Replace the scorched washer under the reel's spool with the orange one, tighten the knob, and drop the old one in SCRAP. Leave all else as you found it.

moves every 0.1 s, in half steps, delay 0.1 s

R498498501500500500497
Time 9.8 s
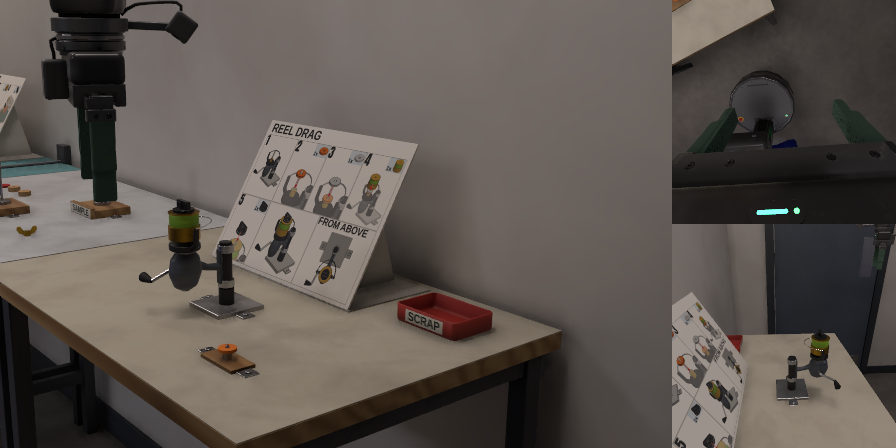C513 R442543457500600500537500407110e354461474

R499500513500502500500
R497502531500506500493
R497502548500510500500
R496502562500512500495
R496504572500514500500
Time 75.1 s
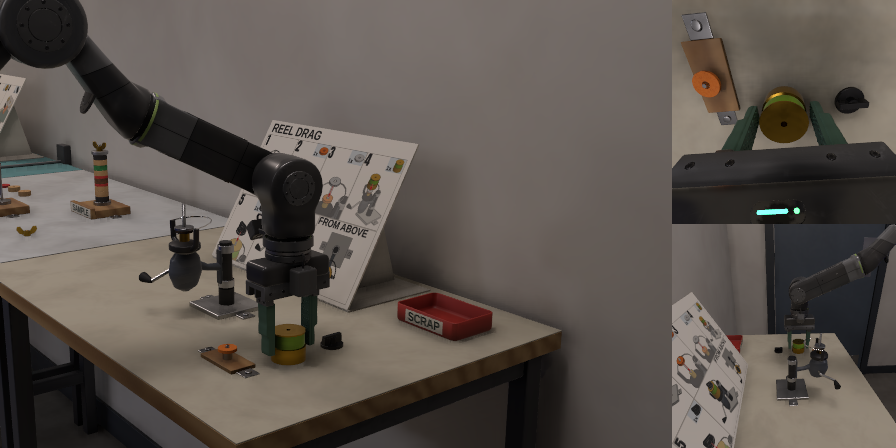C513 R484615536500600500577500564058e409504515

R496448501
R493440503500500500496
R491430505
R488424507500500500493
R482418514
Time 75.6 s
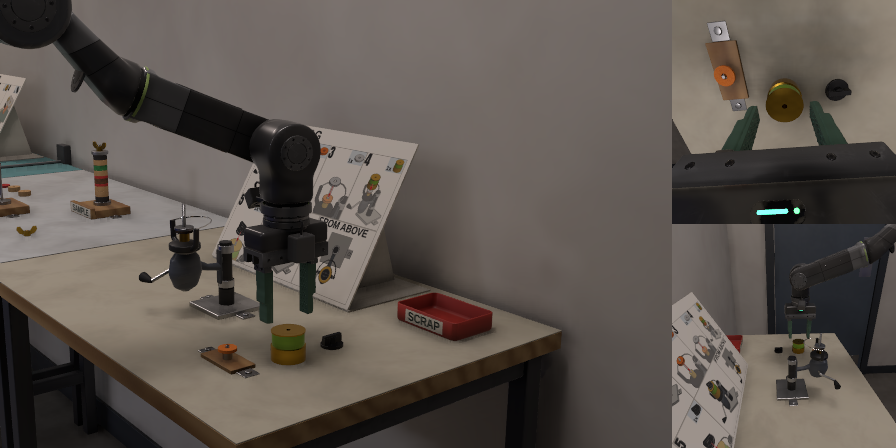C513 R483599537500600500577500564051e403496513

R478414519500500500494
R472412526
R464412529501500502495
R457416538
R452422547
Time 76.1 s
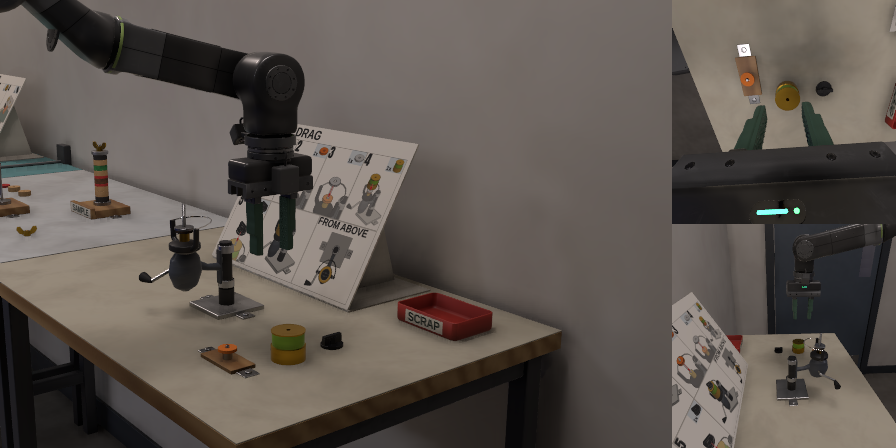C513 R475576544500600500577500564040e392486512

R445432556
R438440561
R433454565
R429466566
R430482564
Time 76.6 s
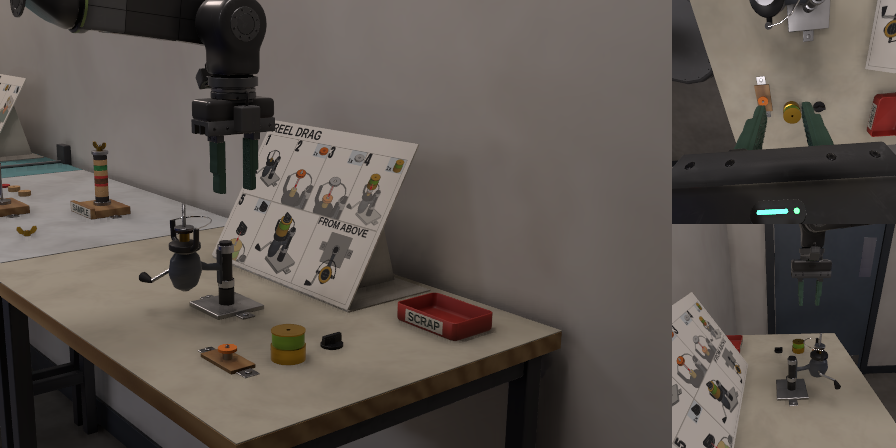C513 R460561560500600500577500564040e380479516

R433494560
R440512556
R449526550
R461536539
R470542527
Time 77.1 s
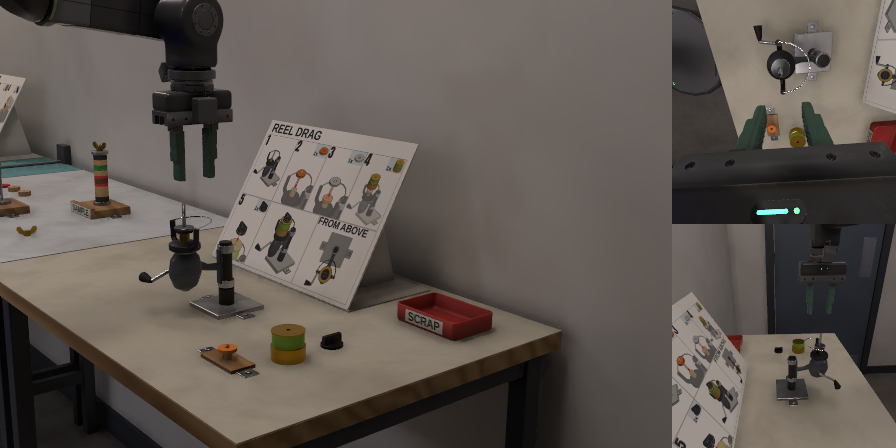C513 R444563575500600500577500564040e373479521

R482542515
R491538505
R496538500
R497536497
R497532497
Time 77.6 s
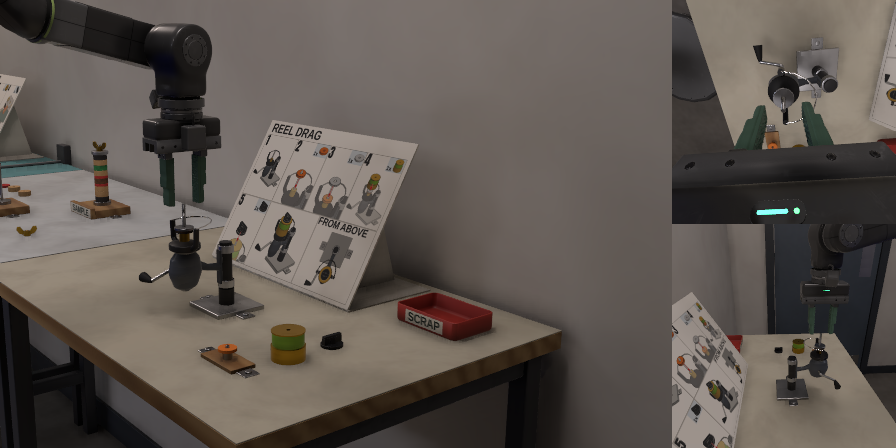C513 R441573578500600500577500564040e374480524

R499522498
R499512498
hold
hold
hold
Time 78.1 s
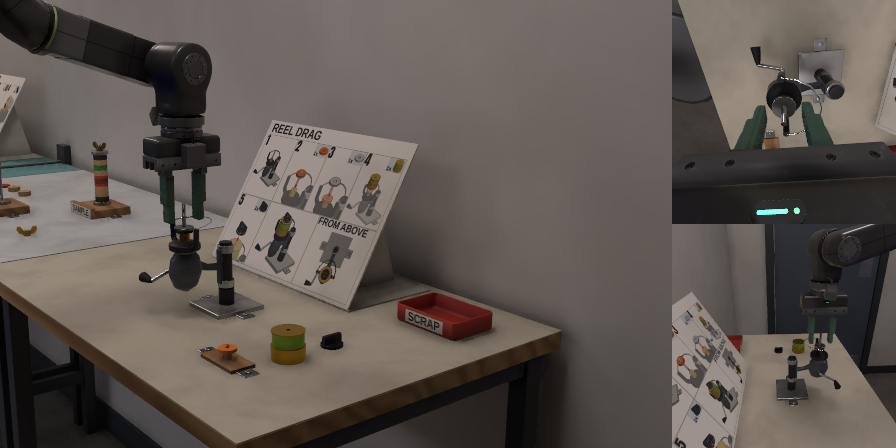C513 R441579578500600500577500564040e375482526

R499502496
R499506498
R499510498
R499512498
R499510496
R499508496
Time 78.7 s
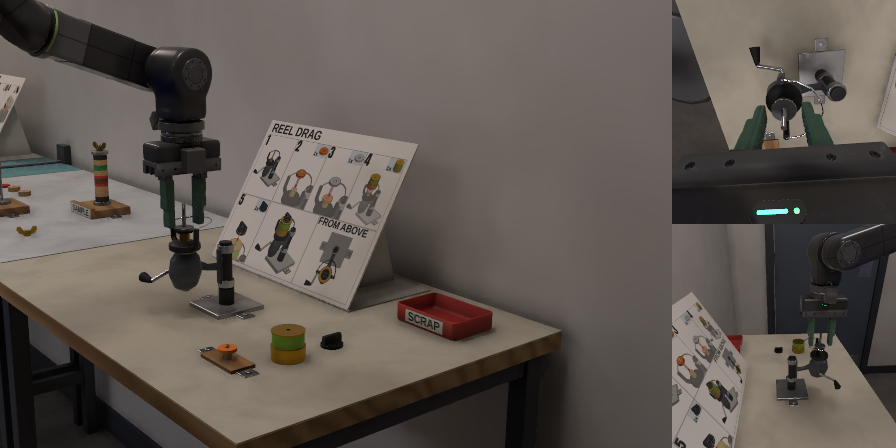C513 R441582578500600500577500564040e375483526

hold
hold
R499500498500500500496
hold
hold
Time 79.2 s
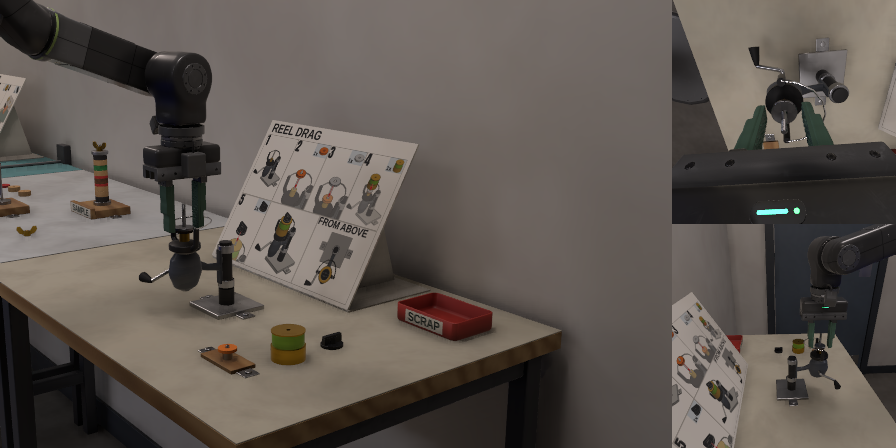C513 R441583578500600500577500564038e376483527

R497496499500500500496
hold
R499498496502500499496
hold
R499498496500500500496
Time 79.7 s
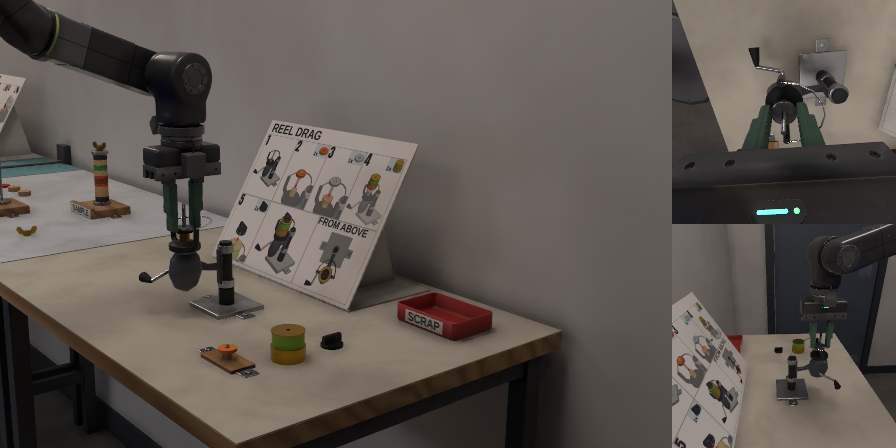C513 R440583578500600501577500564029e375483526

hold
hold
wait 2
R499494498
R499490496
R499486496
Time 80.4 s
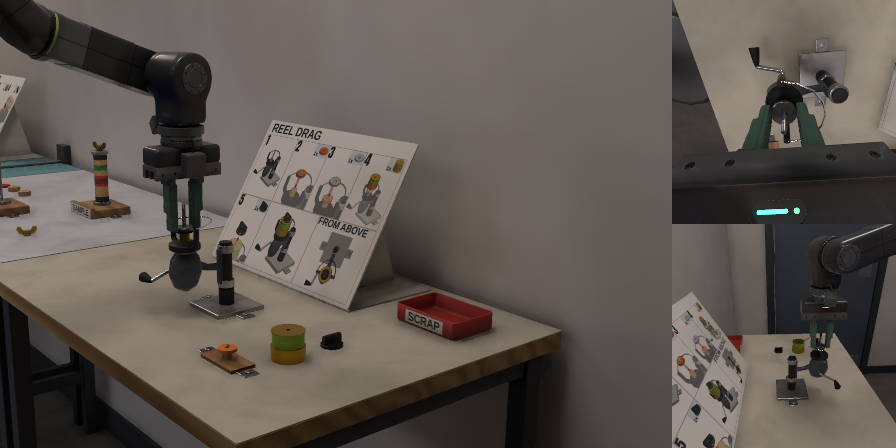C513 R441582578500600500577500564028e375482526

R499482496
R499480496
R499478496
R499476498
R499476498
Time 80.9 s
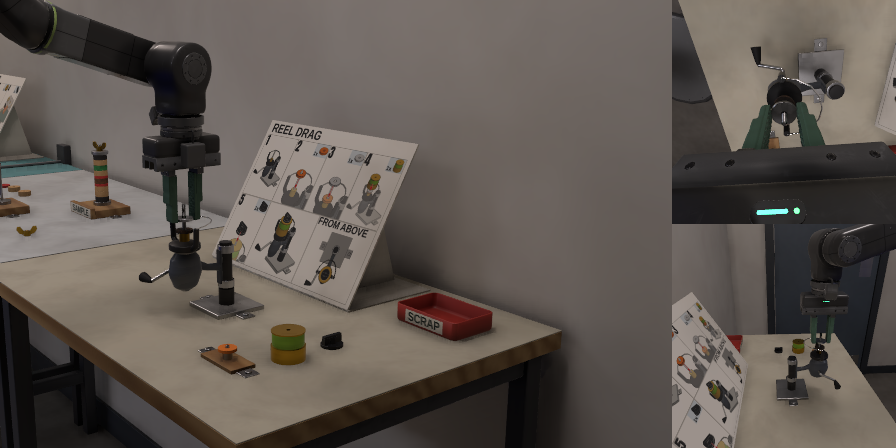C513 R440578578500600500577500564028e374481525

R499478498
R499480498
R499480498
R499482498
R499486496
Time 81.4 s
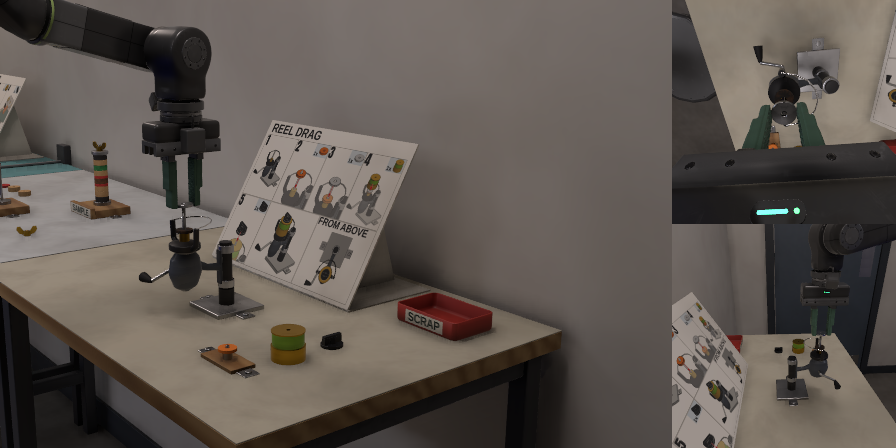C513 R441572578500600500577500564028e373480524

R497488497
hold
R499496498
hold
hold
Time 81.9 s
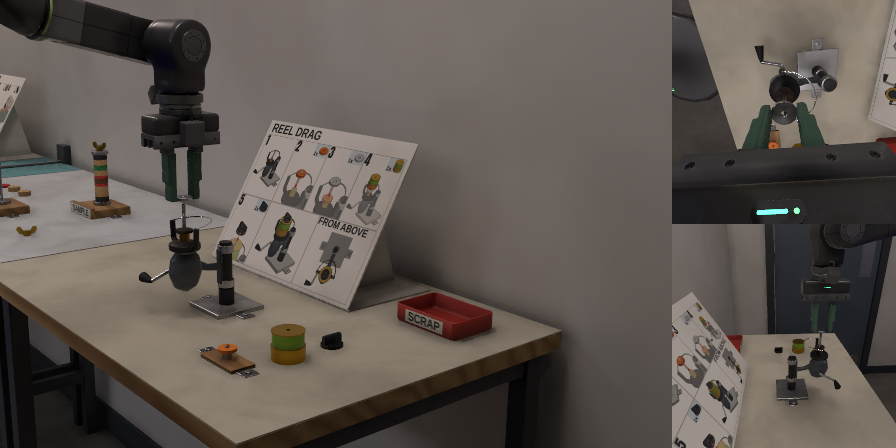C513 R440571578500600500577500564028e373480523

R510492487
R523486476
R534482465
R542482458
R548486451
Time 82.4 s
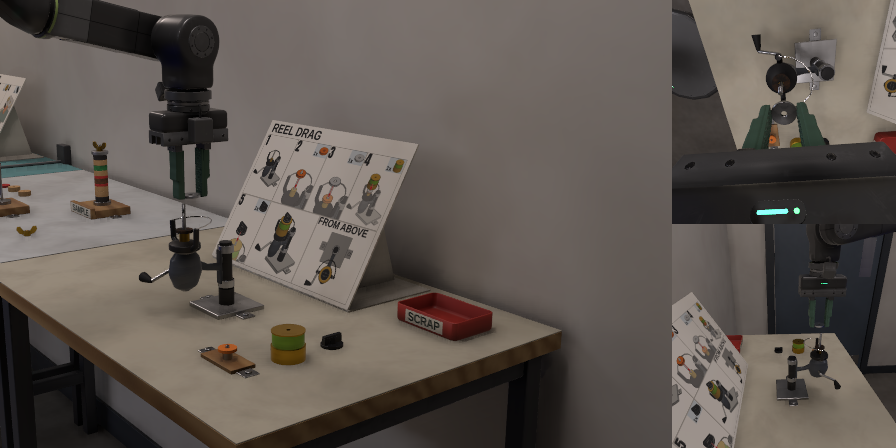C513 R446568574500600501577500564028e376480521

R554494447
R559508443499500498500
R560524440
R557544443
R552560452
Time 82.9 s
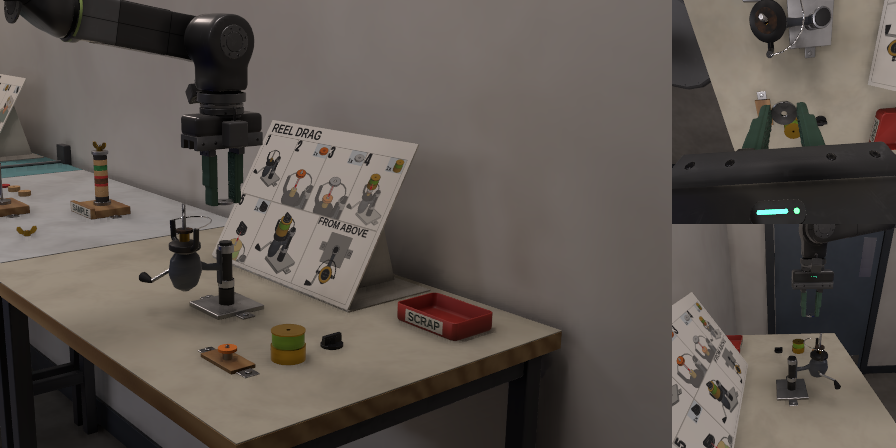C513 R462571559500600500577500564028e385483517

R540574461
R531582469
R521586477
R515588483
R508584488
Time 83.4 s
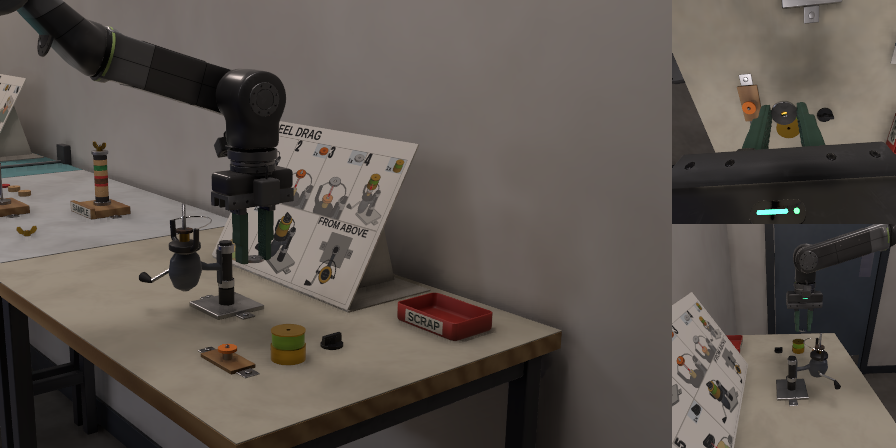C513 R471592551500600500577500564028e396492519

R505578492
R502568495
R502560495
R501550497
R499540498
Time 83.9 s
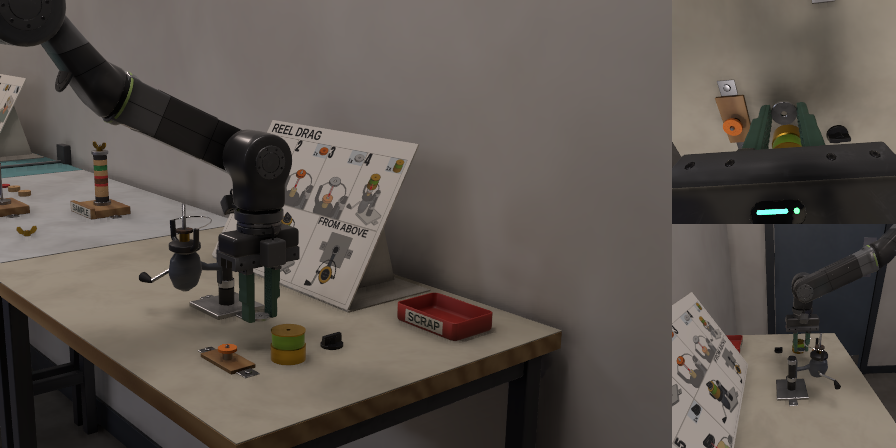C513 R473611549500600500577500564028e402500522

R497528499
R497518499
R497512499
R497510499
hold
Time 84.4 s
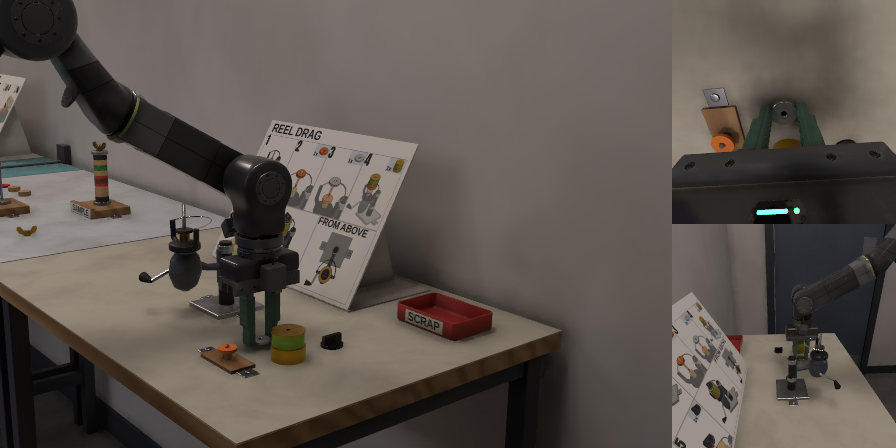C513 R473618549500600500577500564028e404503523

hold
hold
R498498501500500500515
R500498500500500500511
R499498498
hold
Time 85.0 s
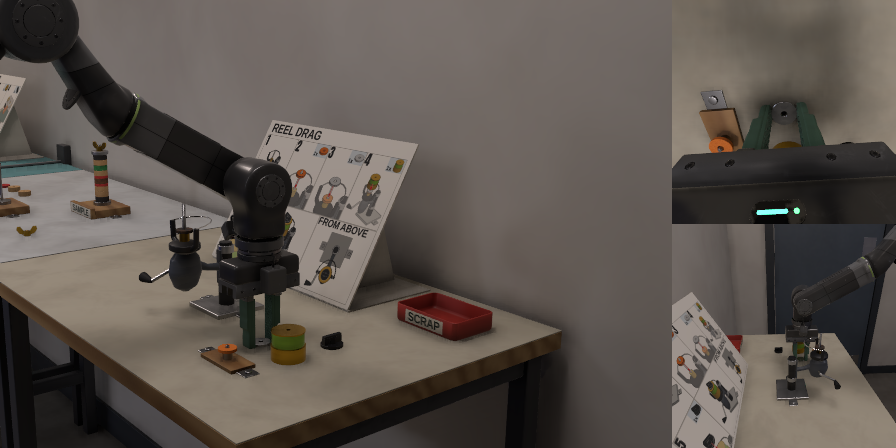C513 R473618549500600500577500564043e404503523

hold
hold
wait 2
R497480499
R497458499
R496440501
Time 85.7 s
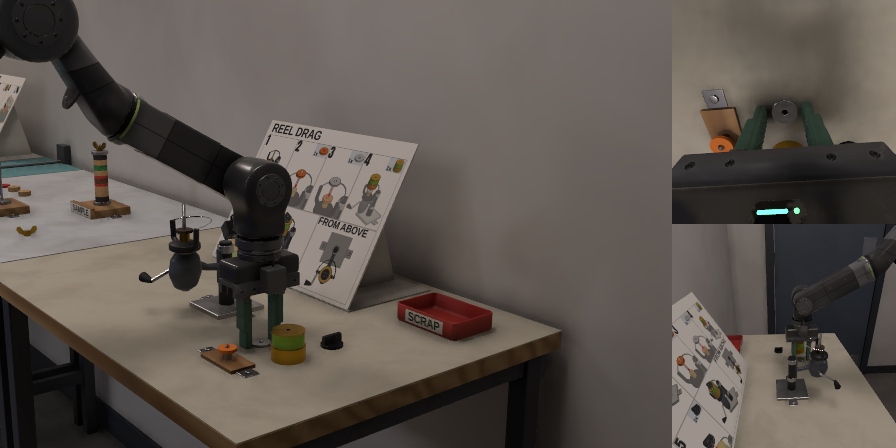C513 R473617549500600500577500564039e403502523

R495430504
R493420505
R490410506
R485402510
R480398514
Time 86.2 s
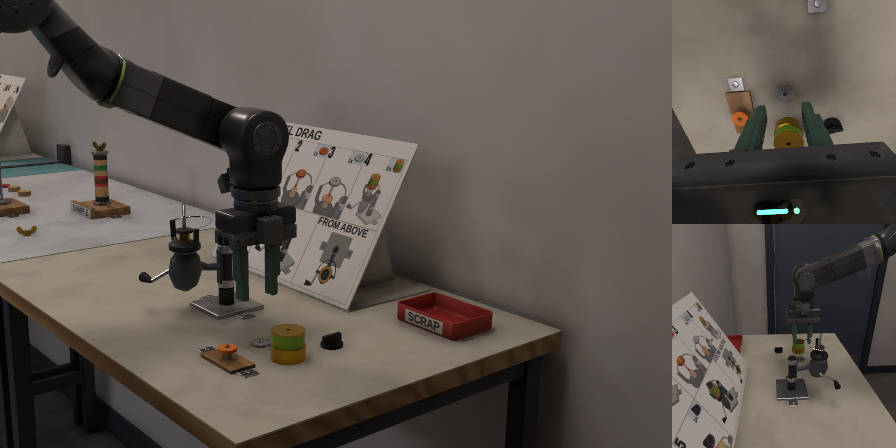C513 R471595551500600500577500564039e395491518

R472398522
R464400529500500500497
R456406536
R448416544
R441432553
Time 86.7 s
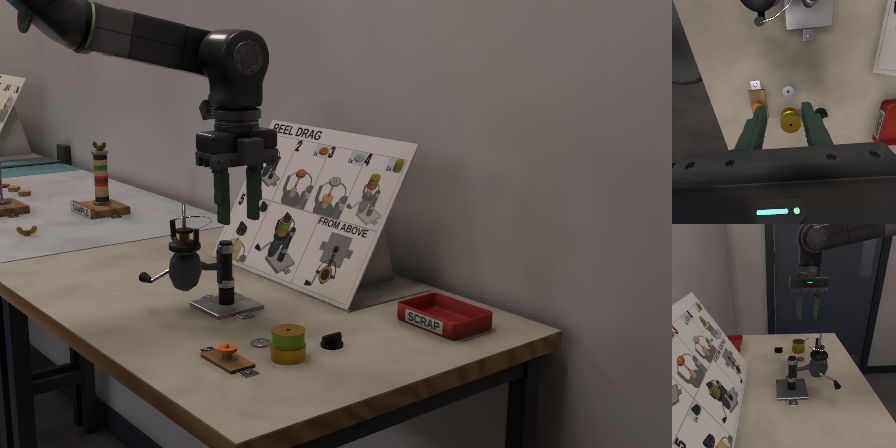C513 R462569559501600500577499564039e382481517

R433450560
R432476561501500502500
R432500557
R445526545
R459542533
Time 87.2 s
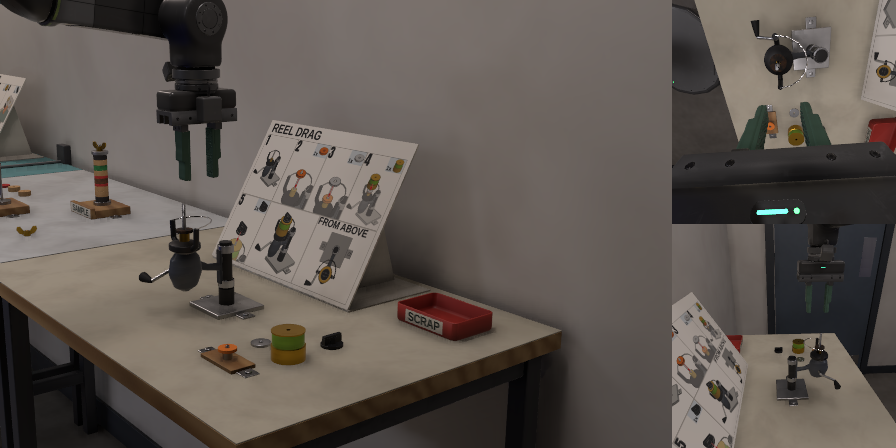C513 R445562574500600500577500564036e373478521

R477548518
R490546506
R496542501
R497540499
R499538498
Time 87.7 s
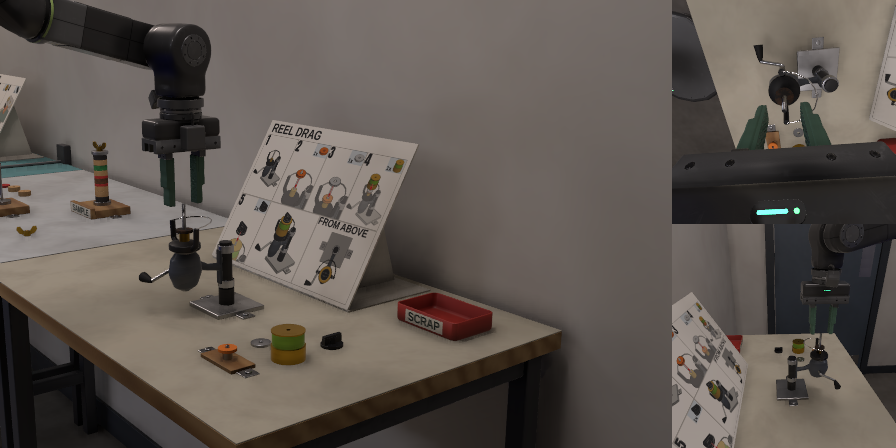C513 R441575578500600500577500564036e374481525

R499534498
R499526496
R497520497
R499514498
R499510498
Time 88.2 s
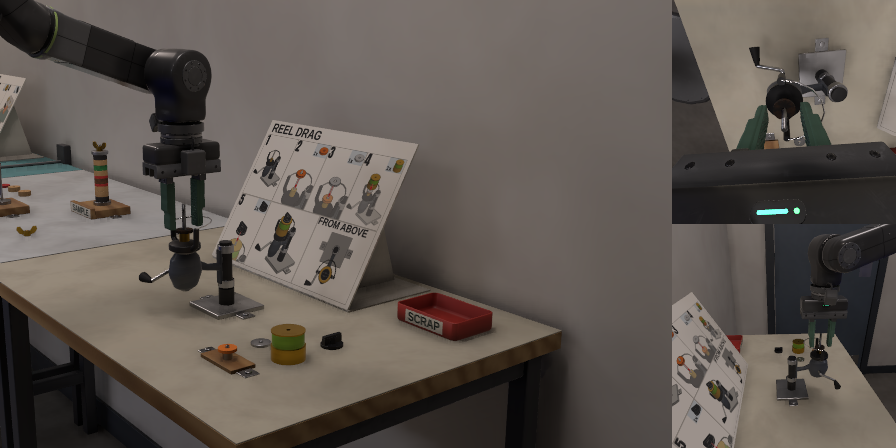C513 R440583578500600500577500564036e375483527

R499504498
hold
hold
R499498498500500500496
hold
hold
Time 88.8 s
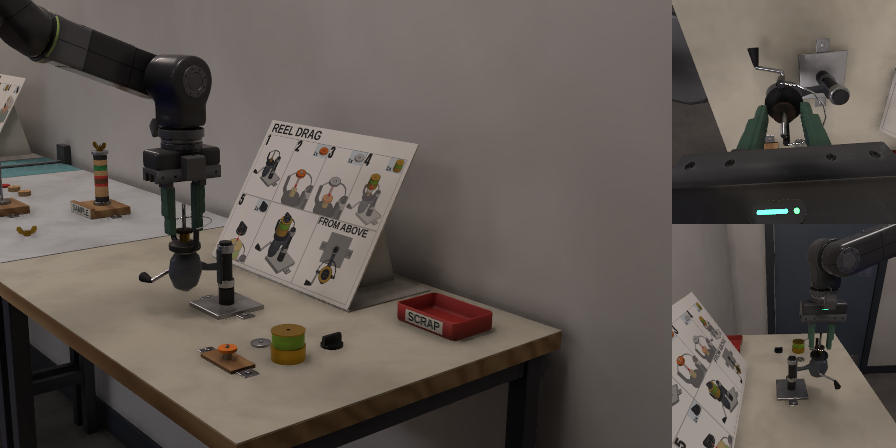C513 R441584579500600500577500564033e376483527

R499498496500500500496
hold
R499498496500500500496
hold
R499498498502500499496
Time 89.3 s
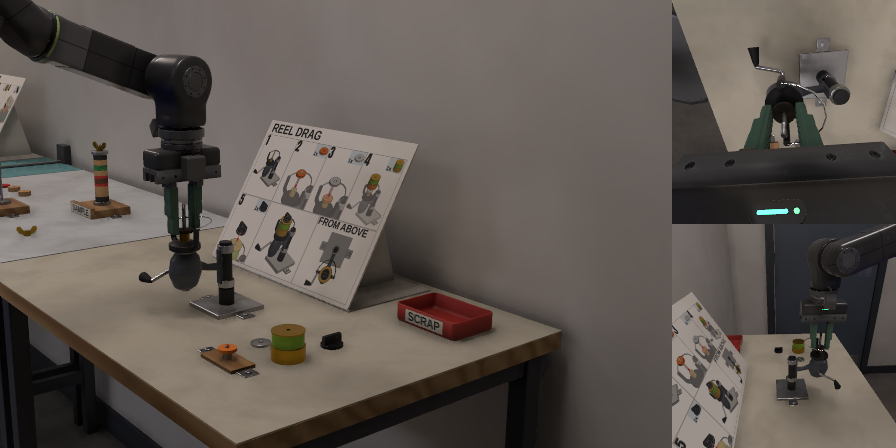C513 R441584578500600500577500564026e376483527

hold
R499498498500500500500
hold
hold
R497494497
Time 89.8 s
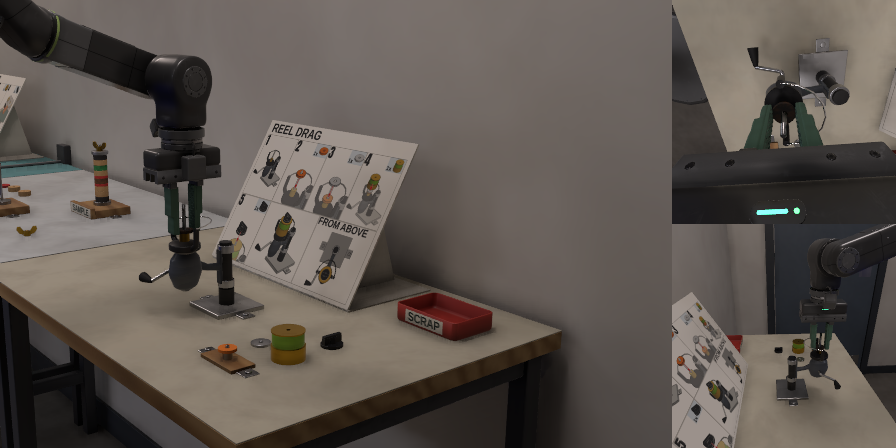C513 R441584579500600500577500564026e376483527

R497490497
R499484496
R499482498
R499480498
R499478498
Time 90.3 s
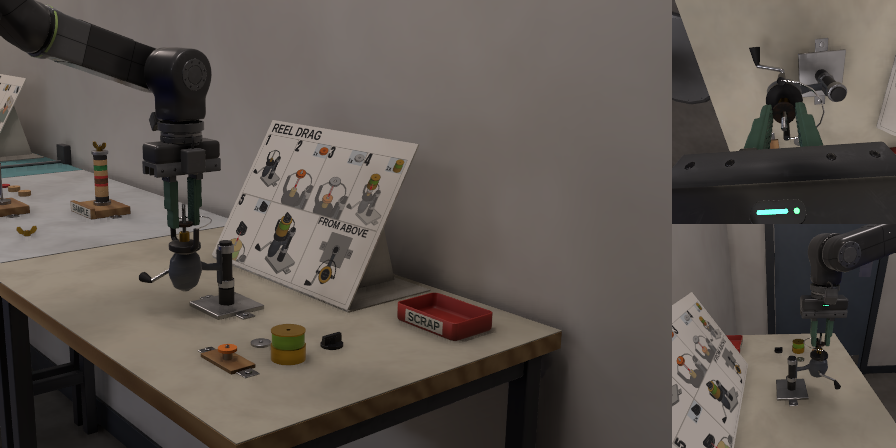C513 R440580578500600500577500564025e375482526

R499476498
R499474496
R499476496
R499476498
R499478498
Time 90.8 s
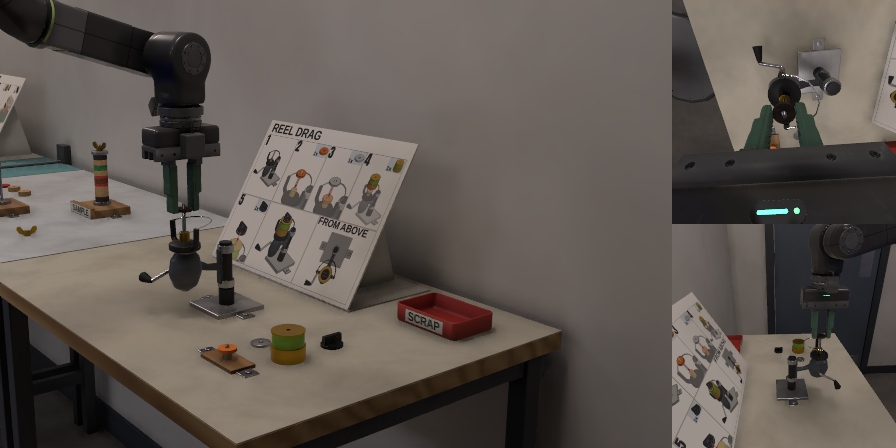C513 R441574578500600500577500564025e374481524

R499480498
R499484496
R499488496
R499492496
hold
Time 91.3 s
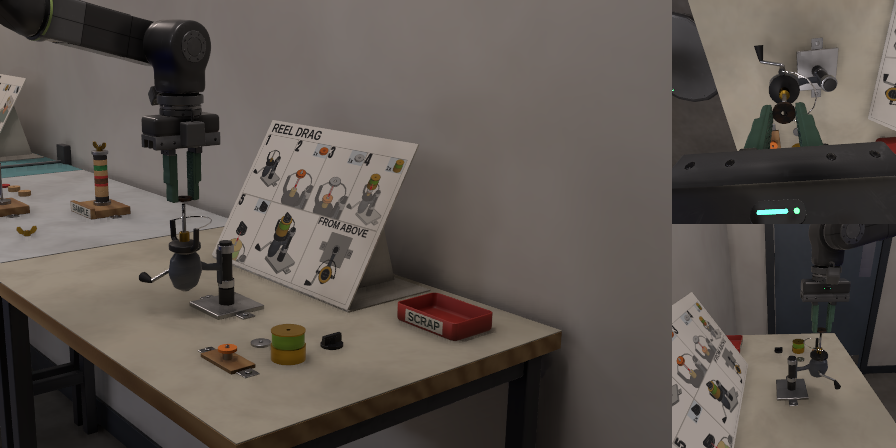C513 R441571578500600500577500564025e373480523

hold
R514492492
R532488488
R548484481
R557484476
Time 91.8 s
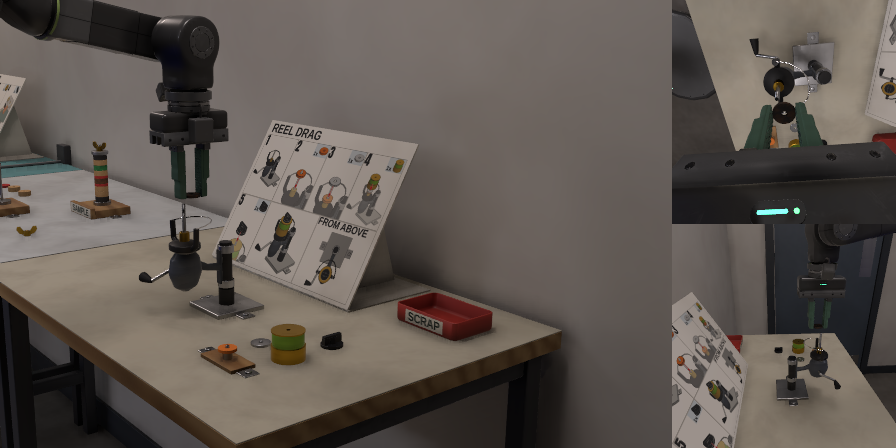C513 R447569576500600500577500564025e376481523

R566486472
R574492469
R582504468
R586516468
R585534469
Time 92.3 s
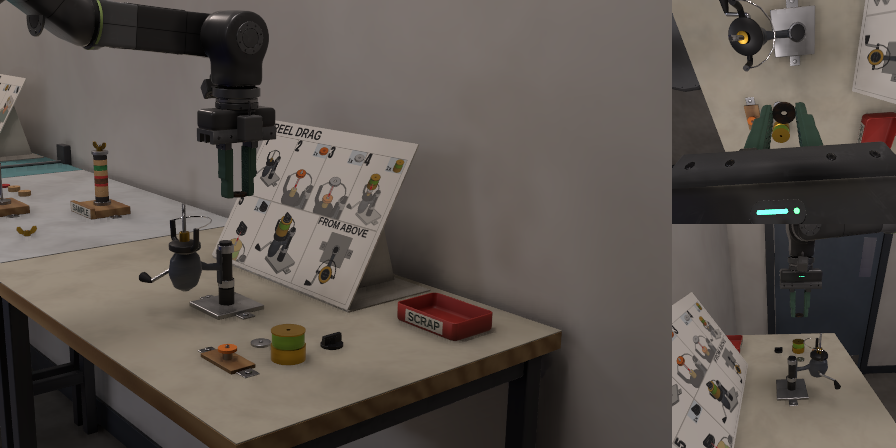C513 R465568570499600500577500564025e386487523

R579550471
R567568474
R554582479
R539590485
R527592487
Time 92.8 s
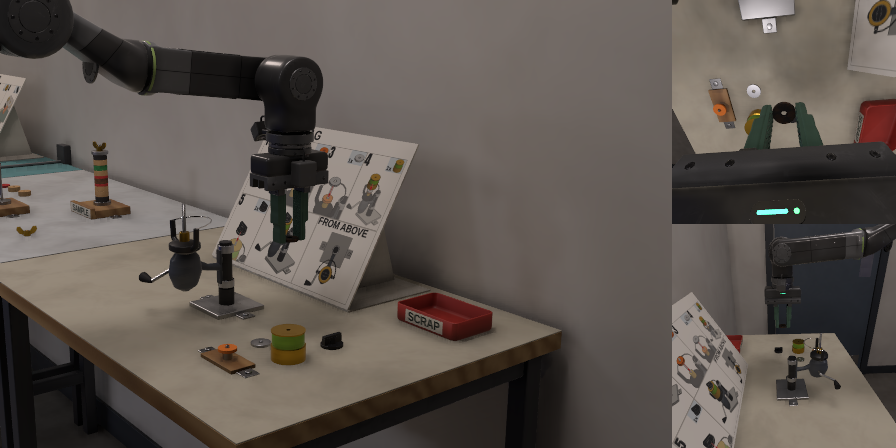C513 R484588563499600500577500564025e403505526

R518588491
R512582493
R507576495
R503568497
R499554498
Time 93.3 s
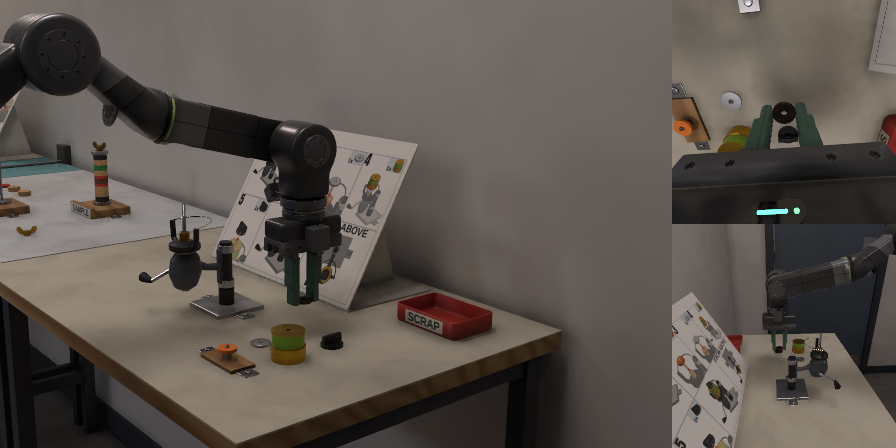C513 R488610562500600500577500564025e409515528

R499540498
R499528498
R499520498
R497512499
R497508499500500500514
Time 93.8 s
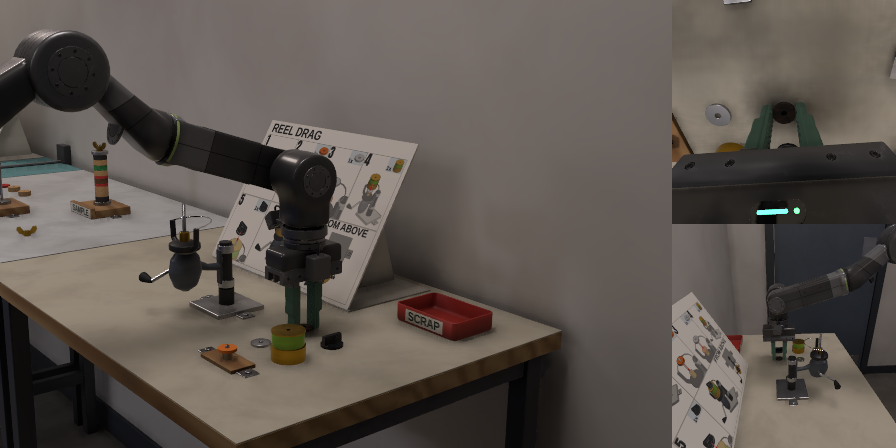C513 R488618562500600500577500564025e411518529

R497504499500500500511
hold
hold
hold
hold
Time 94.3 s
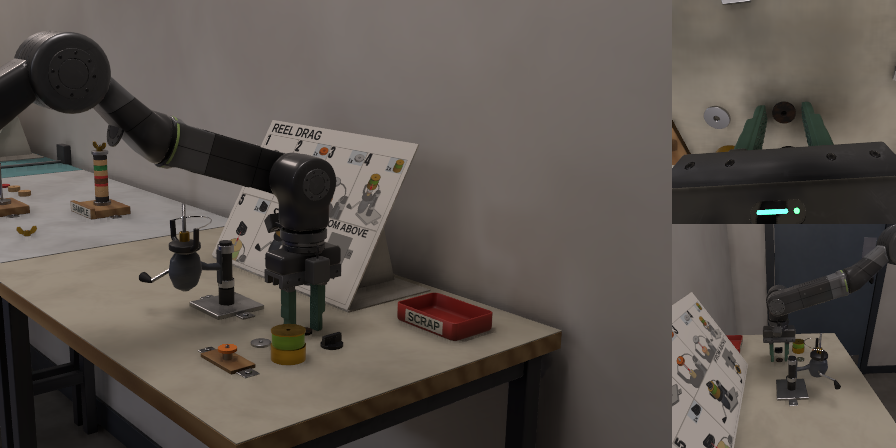C513 R488618562500600500577500564036e411519529

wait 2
R497484497
R496466495
R491450488
R485444482
R476442471
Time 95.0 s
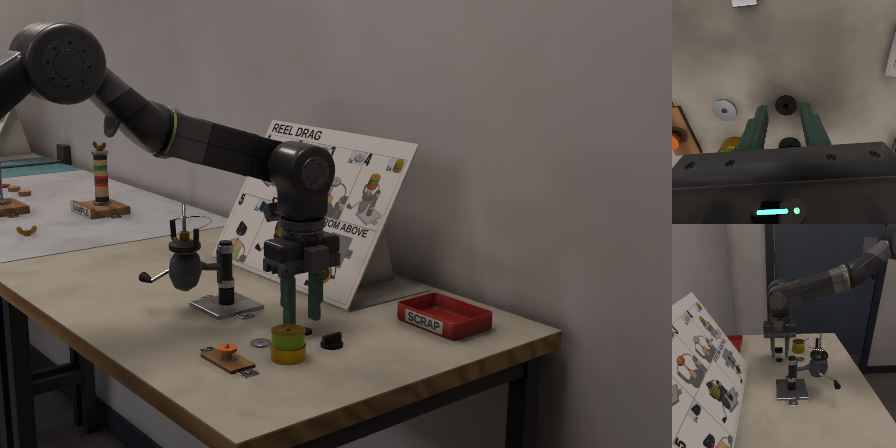C513 R487611561500600500577500564036e408512527

R465446460
R456454448
R451464442
R447478437
R447492435
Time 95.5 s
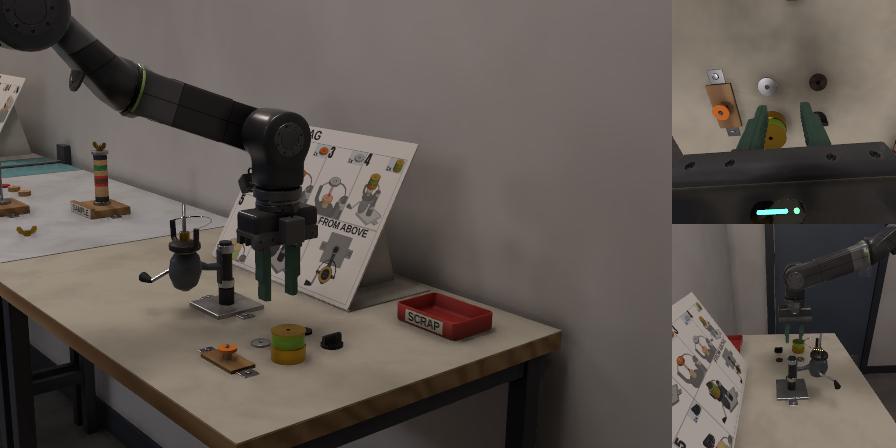C513 R477599548500600500577500564036e399495518

R447506437
R450518442
R458532452
R468538463
R481538479
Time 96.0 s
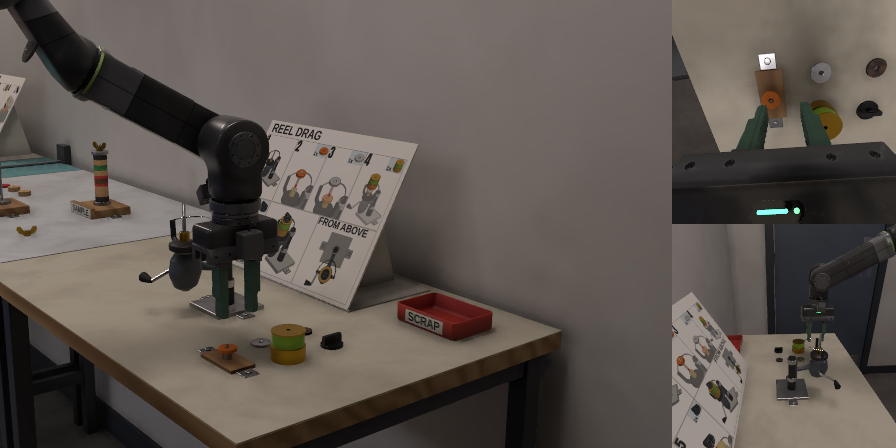C513 R464604534500600500577500564036e395488512

R489536489
R496532495
R499526498
R500518500
R497512499
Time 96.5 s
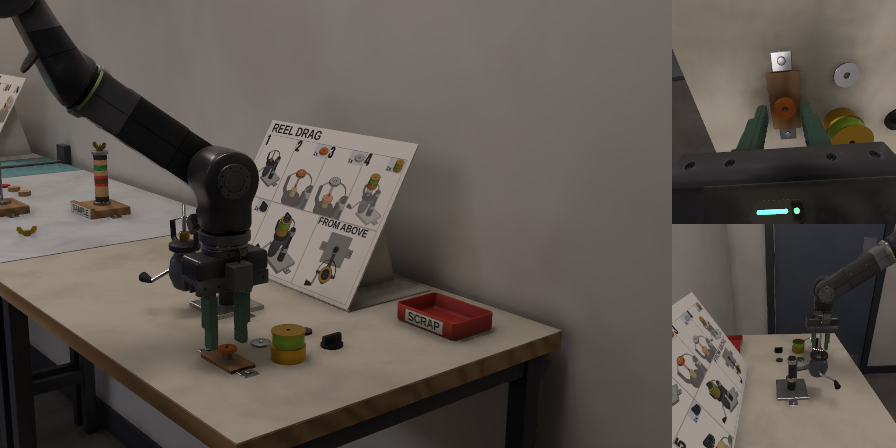C513 R463613532500600500577500564036e398491513

R497506499
hold
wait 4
R498498501
hold
hold
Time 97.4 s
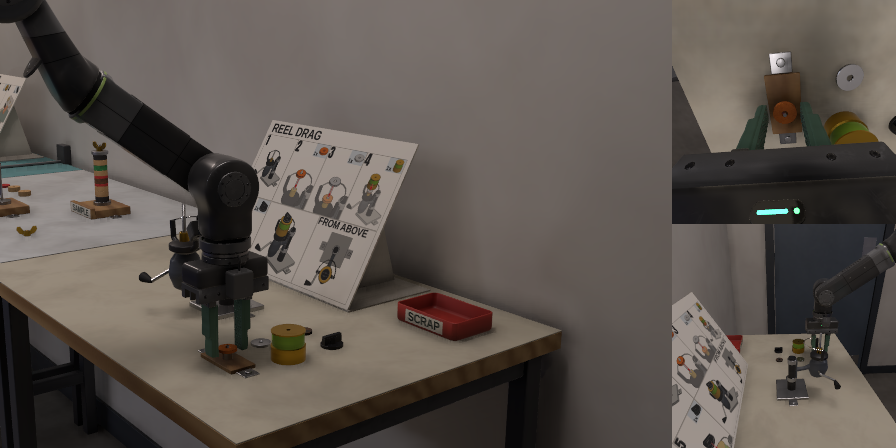C513 R463614532500600500577500564036e398491513

hold
R499498498500500500496
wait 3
R497498499500500500496
hold
R497498499500500500496
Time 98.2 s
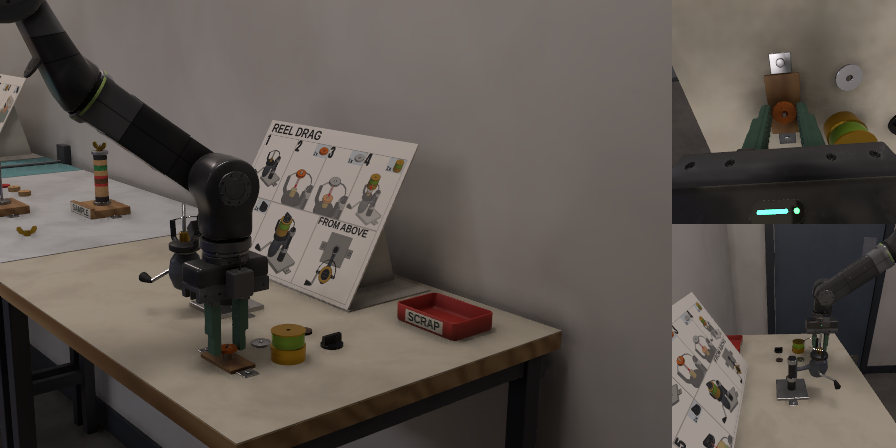C513 R463614532500600500577500564029e398491513

hold
R497500499500500500496
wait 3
R499494498
R499486498
R500476500
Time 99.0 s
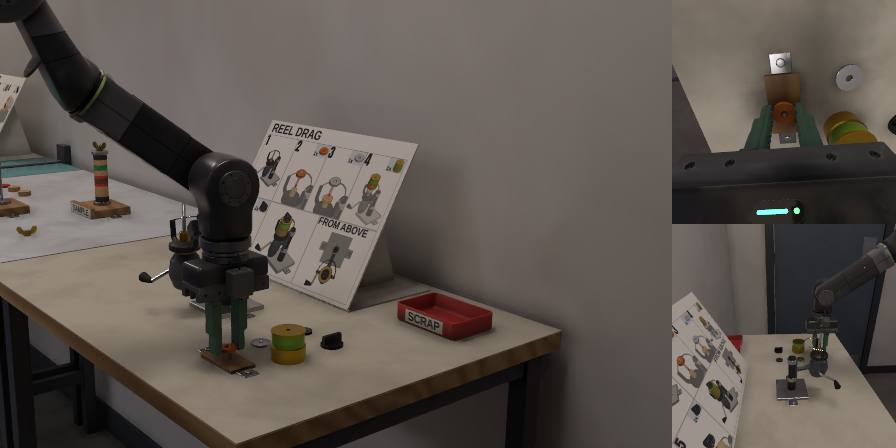C513 R463613532500600500577500564025e398491513

R498470501
R498462501
R498456501
R497444503
R496434506
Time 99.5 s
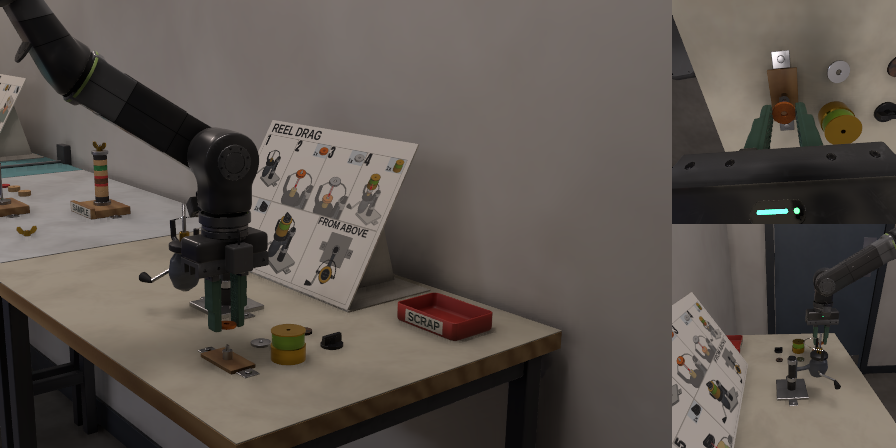C513 R463603532500600500577500564025e393486511

R494422511
R491416516
R486410525
R480408536
R473410547
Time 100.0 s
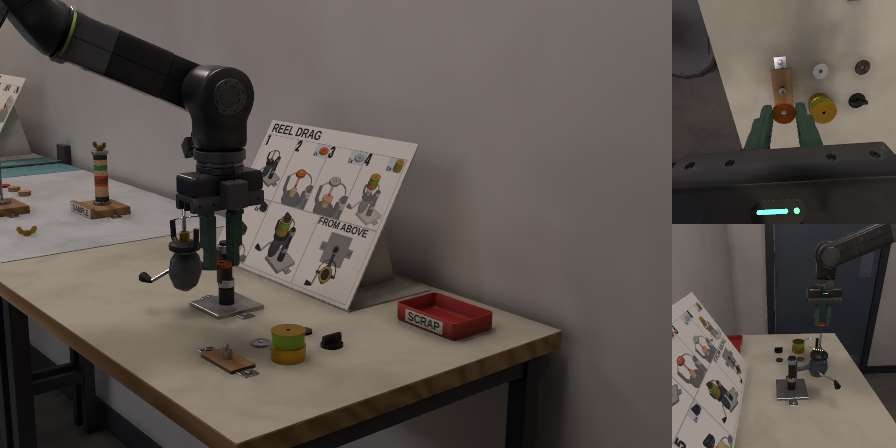C513 R460580538500600500577500564025e383478508

R471416557
R468426566
R464438574
R460452580
R457466583
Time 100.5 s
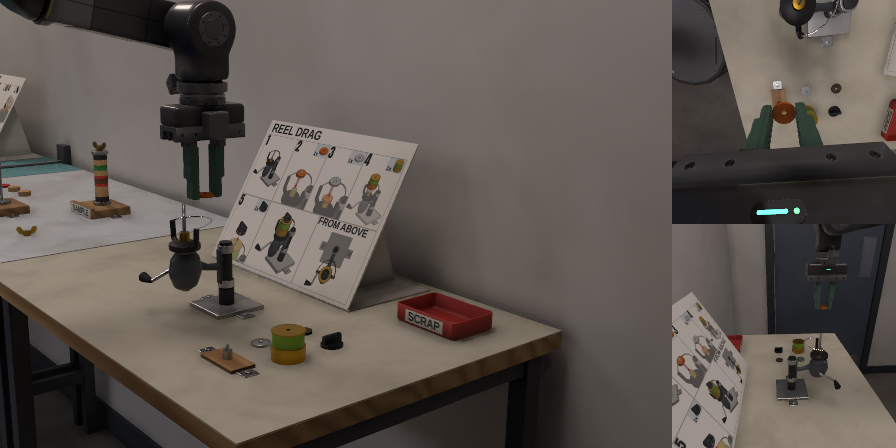C513 R451562557500600500577500564025e375475512

R457486583
R460502578
R468520566502500499500
R475534551
R484542530
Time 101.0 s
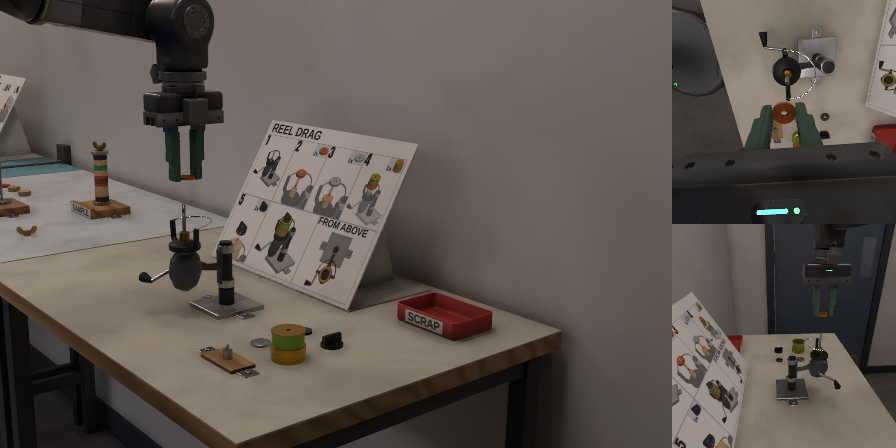C513 R442564576500600500577500564025e372478521

R491540514
R495530504
R498520501
hold
R499502496
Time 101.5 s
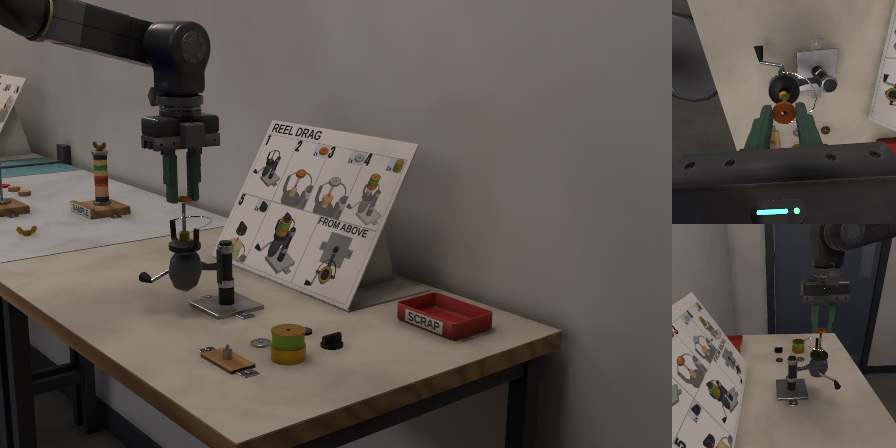C513 R440572579500600500577500564025e373480524

hold
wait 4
R500498496
hold
hold
hold
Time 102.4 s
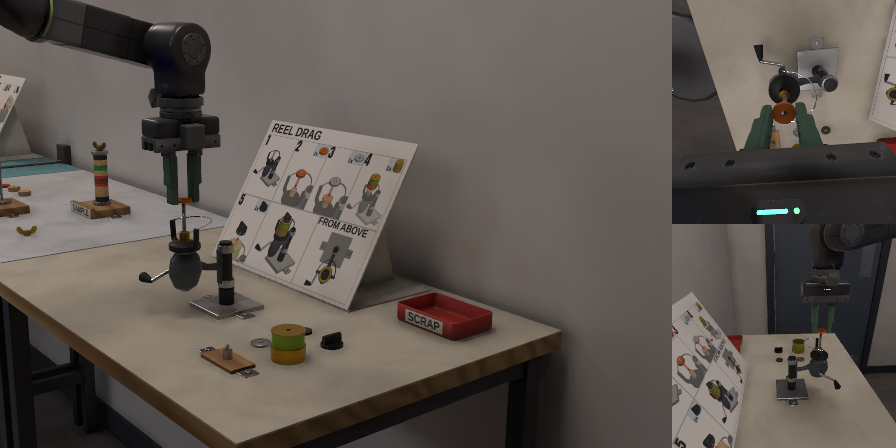C513 R441572578500600500577500564025e373480524

hold
R497502499
R499504498
R499504498
R499504498
R499506498
R499508498
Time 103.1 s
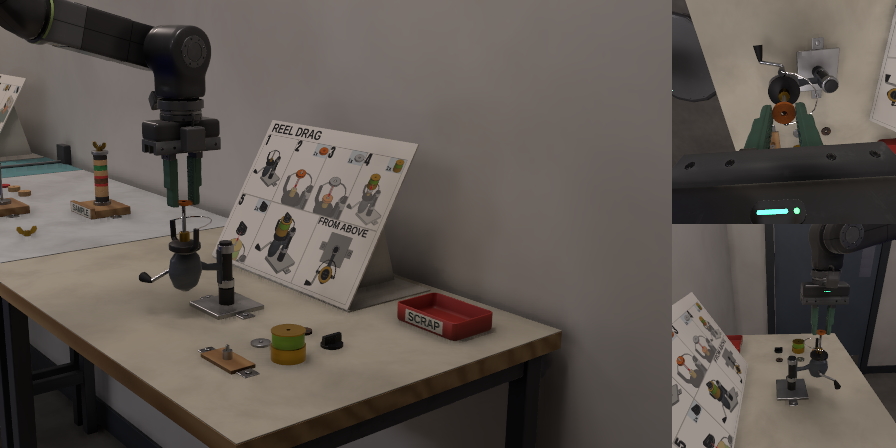C513 R441573578500600500577500564025e373480524

R499508498
hold
hold
R499498496
hold
hold
